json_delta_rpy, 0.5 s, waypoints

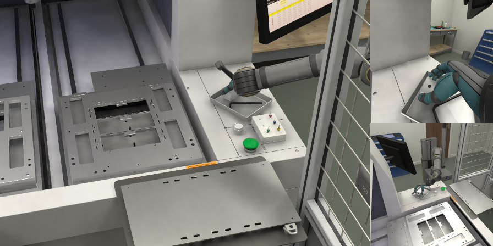R 464 -368 34, 35 -55 -76, -85 -53 0, 47, tips 13 10 104, 18 69 105, 3 69 105. Camera 932 923 979, -20 -76 -62, -97 25 0

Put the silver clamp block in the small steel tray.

{"arm": {"position": {"x": 12.4, "y": 29.2, "z": 74.8}, "rotation": {"roll": 0.1, "pitch": 0.0, "yaw": 0.0}, "grip": 0.77, "thumb": {"thumb_x": 0.0, "thumb_y": -7.8, "thumb_z": 0.0}, "index": {"index_x": 0.0, "index_y": 7.5, "index_z": 0.0}, "middle": {"middle_x": 0.8, "middle_y": 7.5, "middle_z": 0.0}}}
